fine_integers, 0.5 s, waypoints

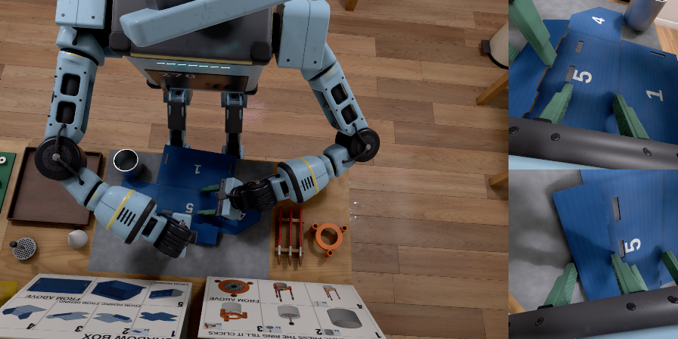R 468 -24 30, -28 3 -96, -95 11 28, 51. L 372 26 18, -6 -78 -63, -100 8 0, 60. Base. Camera 706 88 1212, -35 7 -94, -3 100 8
46834,-2375,2965,19579,-21882,-3061,5098,37187,2627,1784,16126,-17431,7747,5984,0,0,0

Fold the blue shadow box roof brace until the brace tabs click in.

47199,-2427,2585,18978,-21195,-4244,5394,37092,2761,824,16256,-17586,7559,5986,6,-9,-1
